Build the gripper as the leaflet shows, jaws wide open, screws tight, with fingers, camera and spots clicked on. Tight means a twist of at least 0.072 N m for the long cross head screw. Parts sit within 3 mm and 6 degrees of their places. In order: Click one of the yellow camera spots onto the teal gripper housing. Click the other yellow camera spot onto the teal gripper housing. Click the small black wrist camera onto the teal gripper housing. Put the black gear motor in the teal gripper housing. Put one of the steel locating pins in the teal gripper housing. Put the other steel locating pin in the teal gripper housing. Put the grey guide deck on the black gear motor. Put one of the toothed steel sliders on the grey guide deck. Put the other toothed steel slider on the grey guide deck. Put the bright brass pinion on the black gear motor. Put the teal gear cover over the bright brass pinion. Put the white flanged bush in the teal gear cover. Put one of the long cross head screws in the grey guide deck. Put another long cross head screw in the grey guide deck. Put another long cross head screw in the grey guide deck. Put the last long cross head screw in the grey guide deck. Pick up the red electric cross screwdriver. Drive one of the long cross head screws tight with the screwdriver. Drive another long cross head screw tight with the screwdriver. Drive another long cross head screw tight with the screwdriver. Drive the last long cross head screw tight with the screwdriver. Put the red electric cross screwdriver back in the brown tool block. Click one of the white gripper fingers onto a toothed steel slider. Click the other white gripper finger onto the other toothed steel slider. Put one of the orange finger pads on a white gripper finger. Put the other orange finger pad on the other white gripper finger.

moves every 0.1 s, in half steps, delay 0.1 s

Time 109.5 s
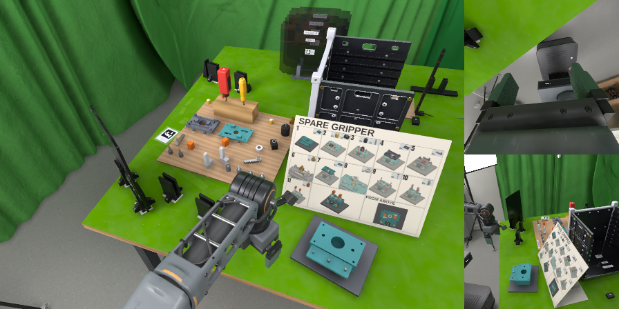C545 R498662335499600500571500429094e456601263

hold
R500498500
R500490500e500490500
R500480500e500480500
R500470500e500468500
R500464500e500462500
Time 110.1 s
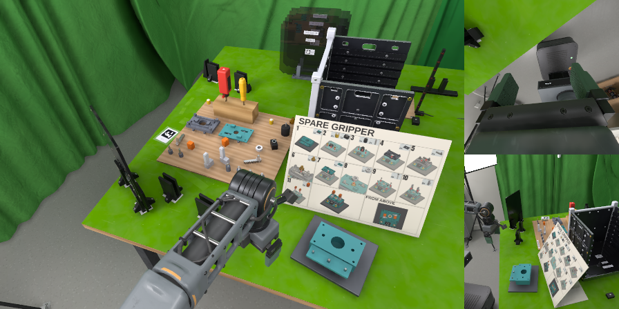C545 R498660335499600500571500429094e456599263

R500454500e500458500
R500446500e499458498
R500448500e499458498
R500456500e500458500
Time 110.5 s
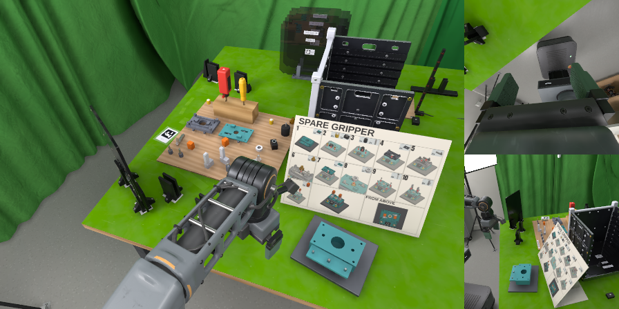C545 R498650335499600500571500429094e456591263

R500460500e500458500
R500458500e500458500
R500460500e500458500
R500458500e500458500
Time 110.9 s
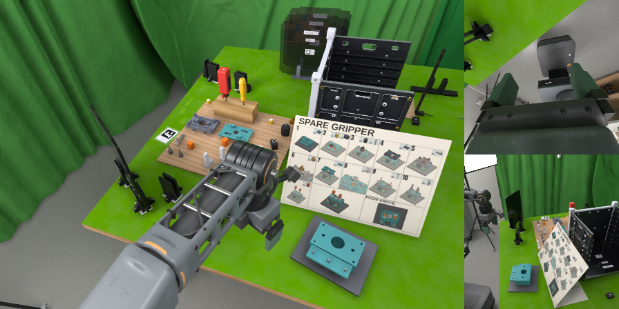C545 R498641335499600500571500429094e456582262

R500460500e500458500
R500456500e500458500
R502458499e500458500
R502460499e500458500
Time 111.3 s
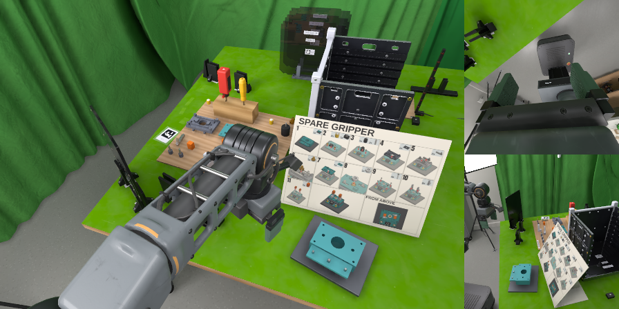C545 R498633335499600500571500429094e456573262

R500460500e500458500
R500460500e500458500
R500458500e500458500
R500458500e500458500
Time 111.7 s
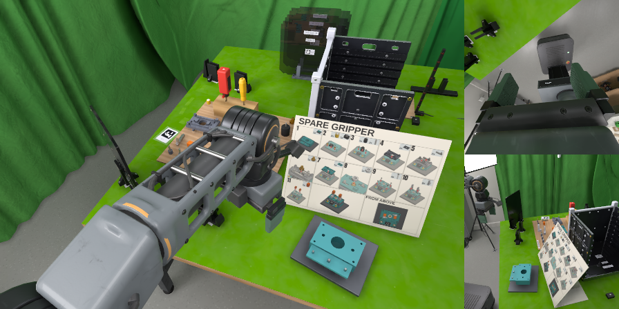C545 R498623335499600500571500429094e456564262

R500458500e500458500
R500460500e500458500
R500458500e500458500
R500458500e500458500
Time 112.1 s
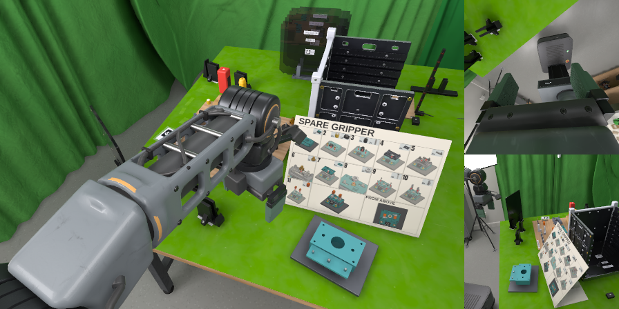C545 R498615335499600500571500429094e456555262

R500458500e500458500
R500458500e500458500
R500460500e500458500
R500466500e501458502
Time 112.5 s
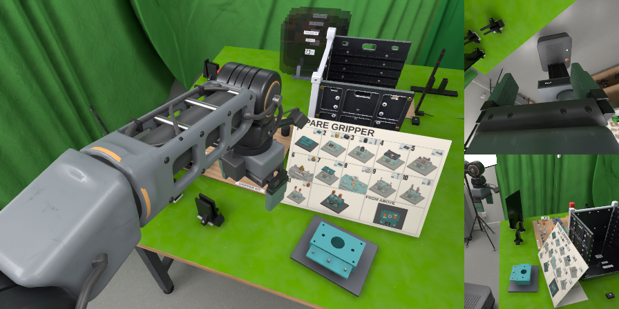C545 R498605335499600500571500429094e456546262

R500476500e501464502
R500486500e501478502
hold
hold
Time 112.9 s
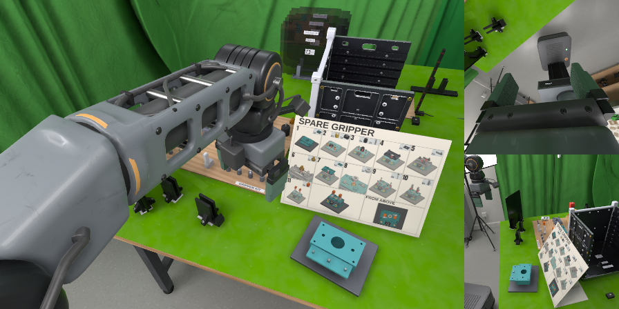C545 R498600335499600500571500429094e456539263

hold
B500500504
B500500513
B500500526
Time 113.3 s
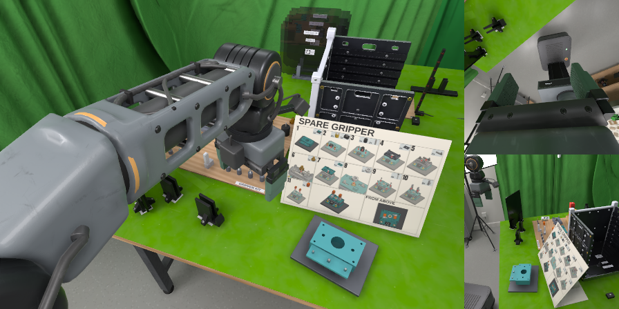C545 R498600335499600500571500429094e456539263

B500500539
R498498501 B500500550
B500500559
B500500566
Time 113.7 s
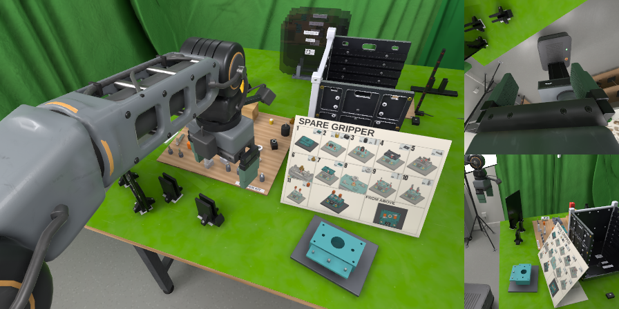C545 R484600343499600500579500439094e453539265

B500500572
R497500499 B500500577
B500500580
B500500581
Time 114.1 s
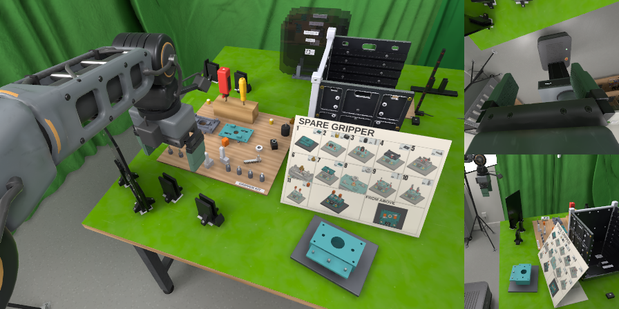C545 R463600350500600499589500454094e445539268

B500500579
B500500576
B500500570
B500500563
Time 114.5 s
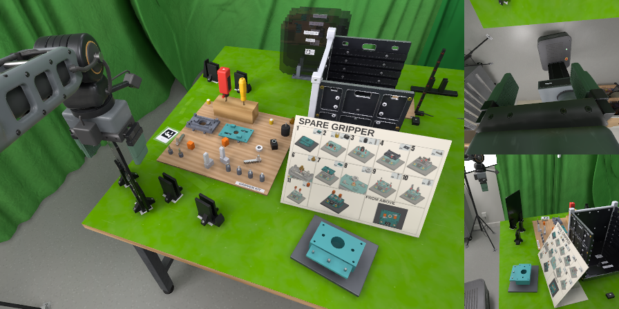C545 R431600354500600499598500478094e436539270

B500500554
R502500502 B500500544
B500500532
R504500500 B500500521
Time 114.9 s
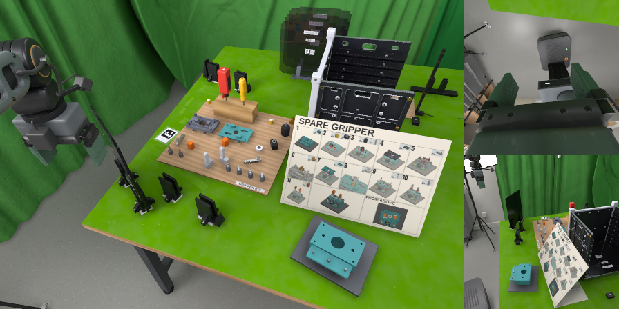C545 R413600352500600499600500493094e429539270

hold
hold
hold
hold
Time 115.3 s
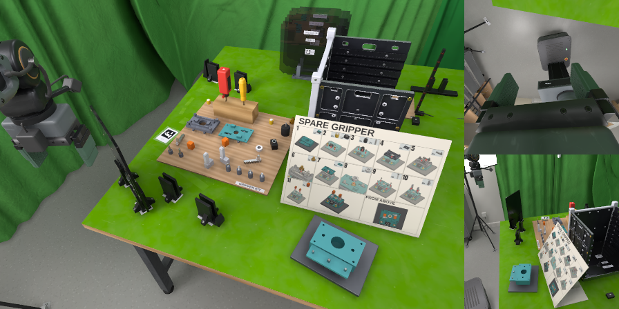C545 R410600352500600499600500496094e428539270

hold
hold
B504500499
B511500497
B520500493
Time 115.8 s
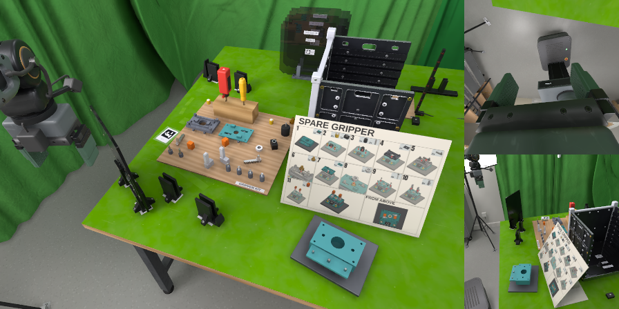C545 R410600352500600499600500495094e428539270

B527500490
B535500487
B542499485
B549499482
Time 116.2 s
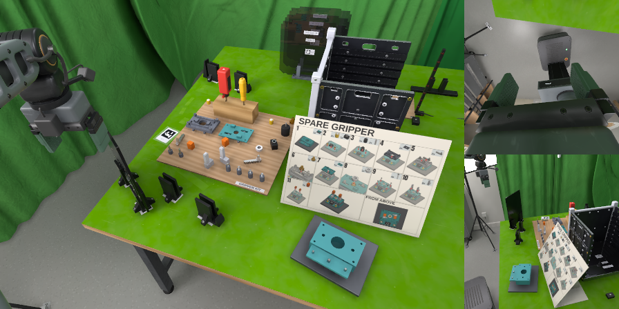C545 R414600363500600499600500493094e430539281

B555499481
B560499480
R502500502 B565499477
B568498476
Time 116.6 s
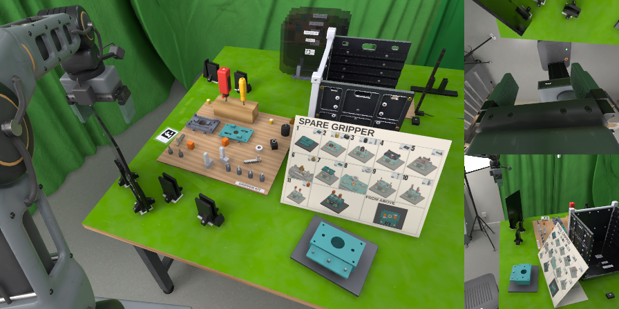C545 R421600383500600499599500488094e434539304

B571498475
B573498475
B574498476
B573498475
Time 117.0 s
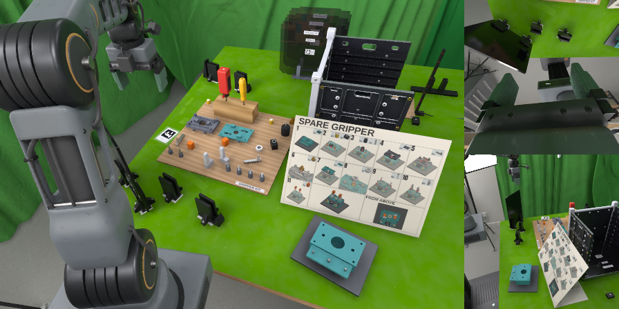C545 R435600413500600499598500481094e442539333

B572498475
B571498476
B568499477
B564499479
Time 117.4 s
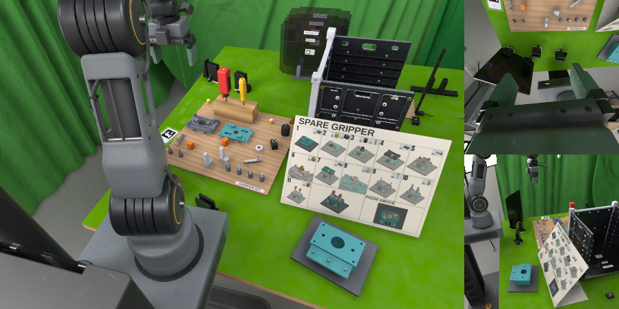C545 R452600443500600499596500474094e452539363

B559499479
B554499480
B549499483
R498500498 B542499486
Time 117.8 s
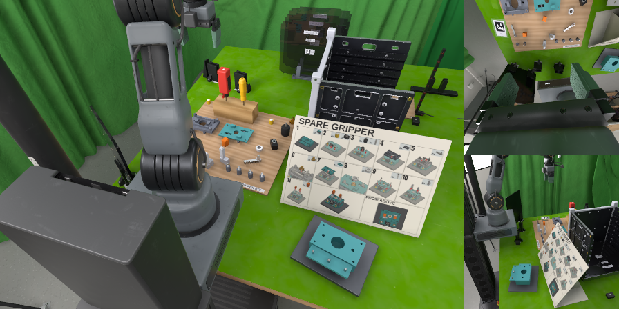C545 R469600470500600499594500467094e462539387

B534499488
B526500492
B519500495
B511500497
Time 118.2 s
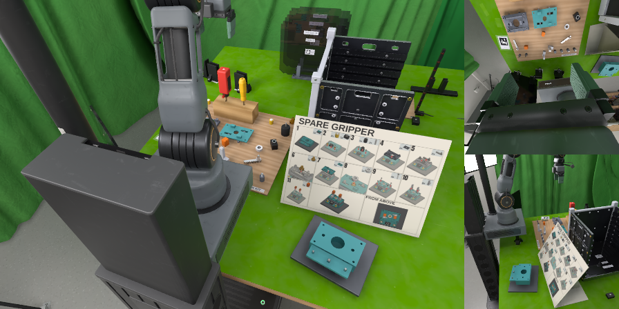C545 R478600483500600499593500464094e469539400

hold
hold
hold
hold
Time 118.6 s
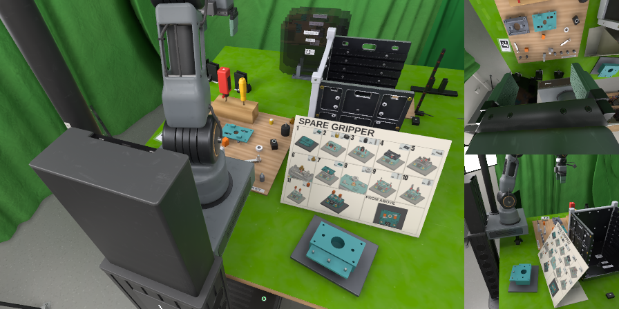C545 R480600486500600499593500463094e470539403

R512524505 B500500500
R525550508500500500460
R537578515500500500460
R546594519500500500460
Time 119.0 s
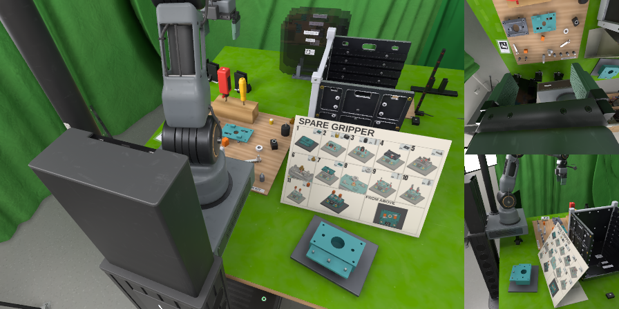C545 R482605487500600499593500463094e471540405

R551602520
R551602520
R551604520502500499460
R551604520502500499460
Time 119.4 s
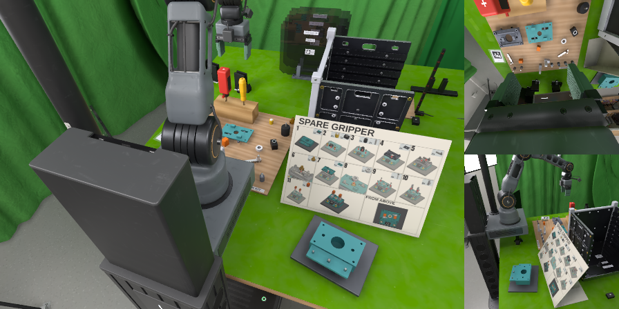C545 R491623490499600499593500463083e476545414

R551604520500500500465
R551604522
R551604522
R551606520
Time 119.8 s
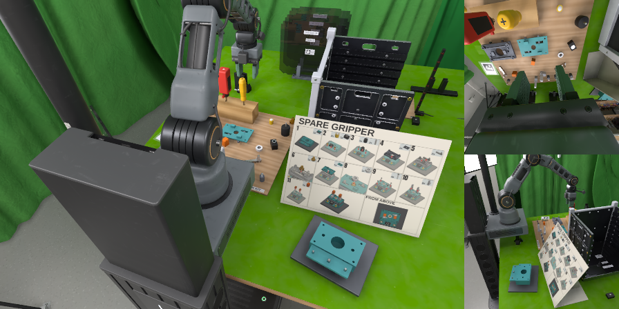C545 R503647495499600499593501463043e482554426

R551606520
R551604520
R549604520
R548606518
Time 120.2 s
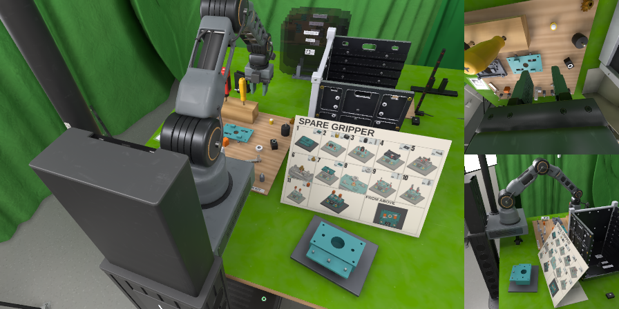C545 R513670499499600499593501463035e490568437

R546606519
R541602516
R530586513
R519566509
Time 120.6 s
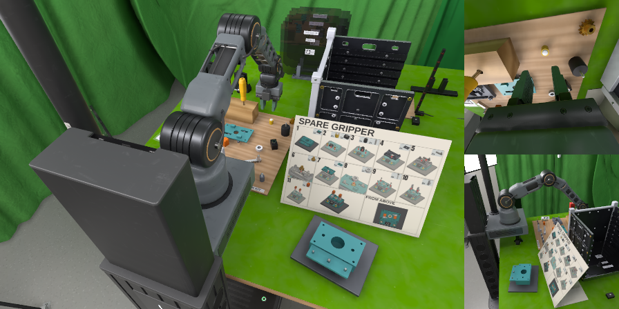C545 R523692503499600499593501463035e498586445

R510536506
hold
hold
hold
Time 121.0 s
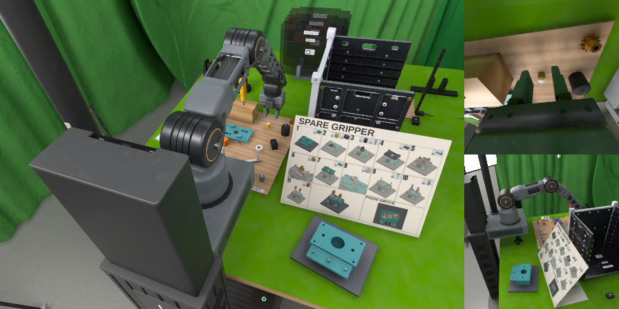C545 R526701504499600499593501463035e500594447

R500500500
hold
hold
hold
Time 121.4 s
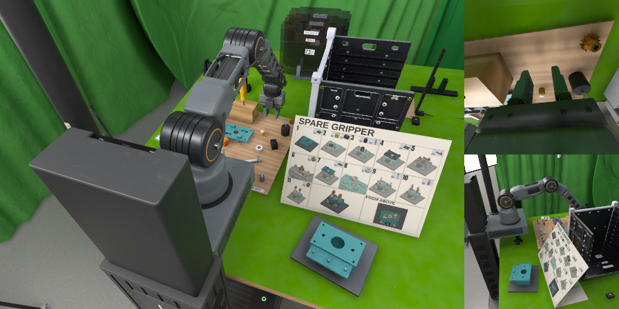C545 R526701504499600499593501463035e500594447

hold
R486500477
R471500452
R456498429
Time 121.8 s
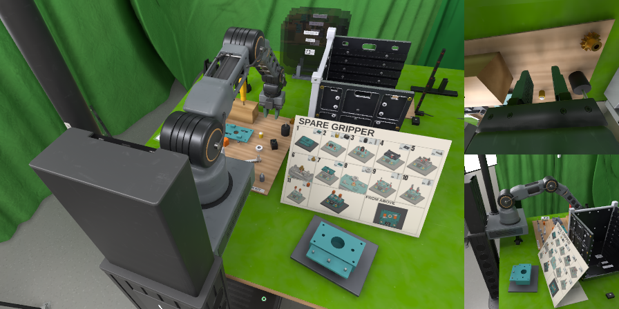C545 R525701502499600499593501463035e499593446

R449498416
R453498424500498500500
R464498443
R480500470500500500500
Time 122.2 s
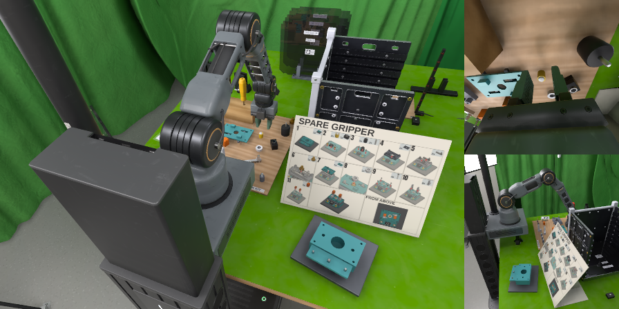C545 R515700486500600500593500463035e496580443

hold
hold
hold
R502514501
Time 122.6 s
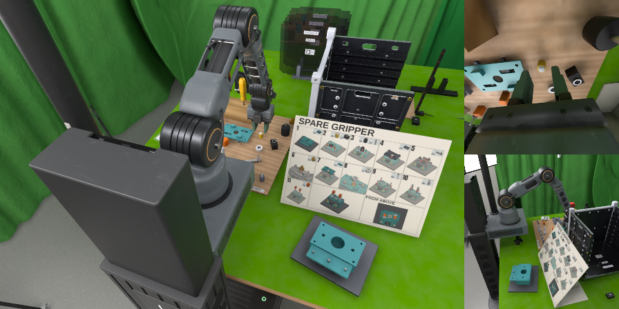C545 R512700483500600500593500463035e495578442

R502528501
R501540502
R501540502
R500526500
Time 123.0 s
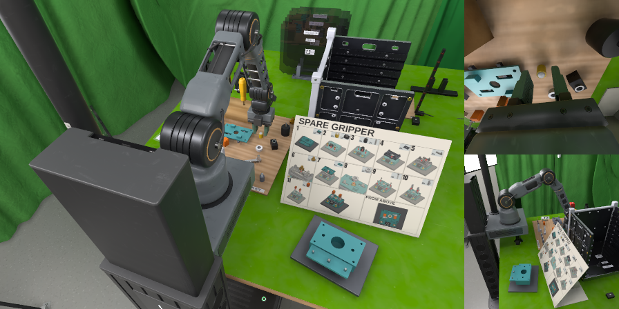C545 R513706483500600500593500463035e496582444

hold
R500500500
R499500498500500500465
hold
R500500500
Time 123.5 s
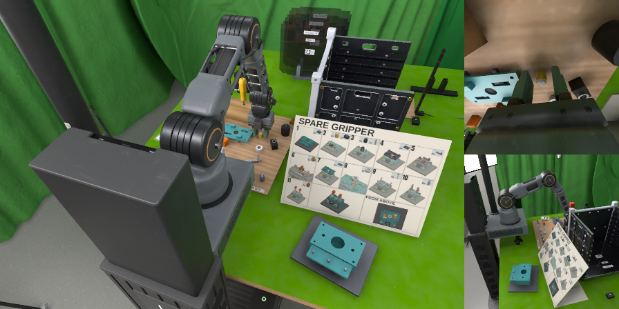C545 R513709483500600500593500463035e497585445

hold
hold
hold
hold
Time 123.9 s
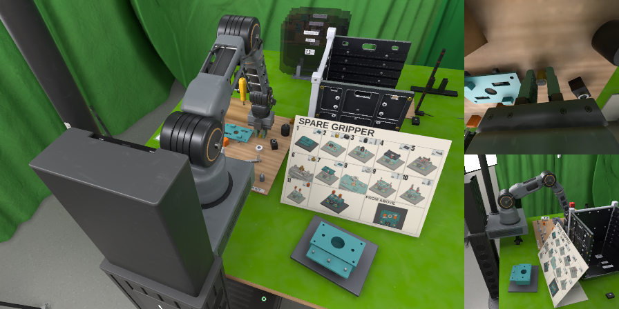C545 R513709483500600500593500463019e497585445

hold
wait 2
R500494500
R500482500
R500448500
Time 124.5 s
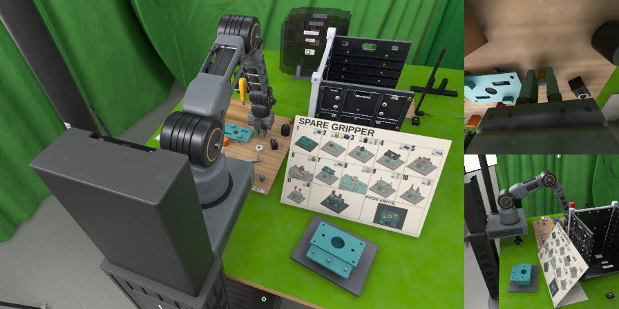C545 R513708483500600500593500463017e497585445

R500414500
R501394498
R501390496
R502388493498500501500
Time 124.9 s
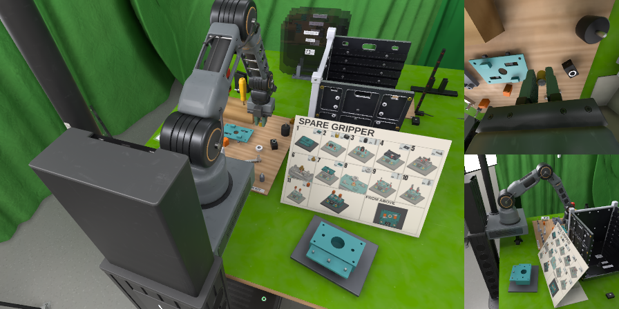C545 R513690483500600500593500463017e494573439

R502386491
R503384489
R505386486
R506386484
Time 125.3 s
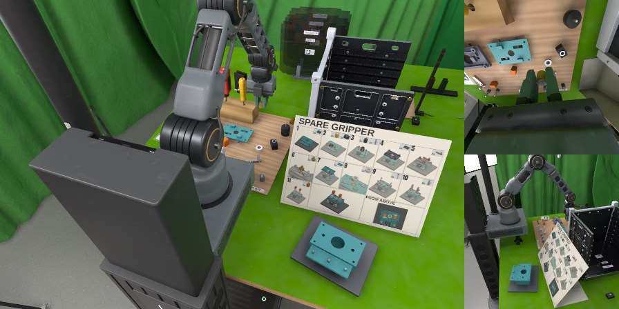C545 R513666481500600500593500463017e490557428

R507388480
R509388471
R513394462
R520406443
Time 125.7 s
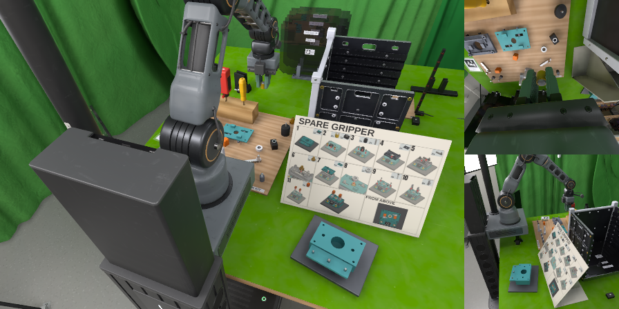C545 R515642476500600500593500464017e485546414

R526424427
R532460409
R537494399
R540514394
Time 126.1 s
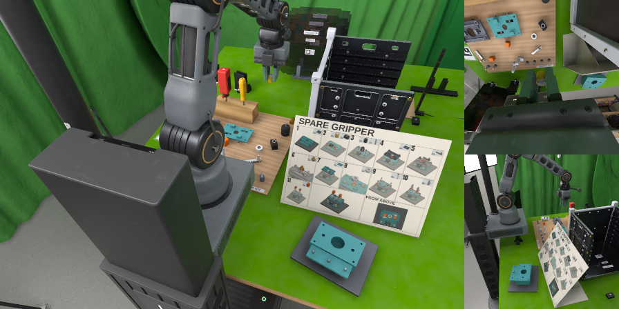C545 R519630462499600500593501464017e481539399

R542518392
R539520390
R538520393
R537520391
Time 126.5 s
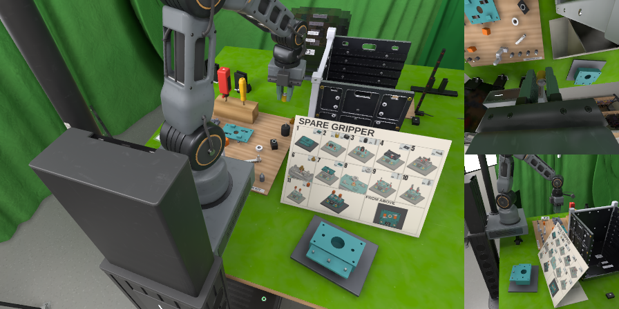C545 R529634437499600500593501463017e478537389

R537520391
R535520389
R532520388
R528520387
